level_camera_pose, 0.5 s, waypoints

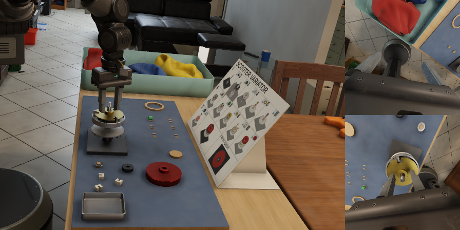R -124 486 1116, 0 100 0, -77 0 -63, 40. L -319 299 1624, 0 100 0, 52 0 -85, 110. Base. Camera 623, 5 40 92, 99 -13 0
R469621529500600500423500437040 L420575656500600500552500415110 B500500500

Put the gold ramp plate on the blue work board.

R469623529
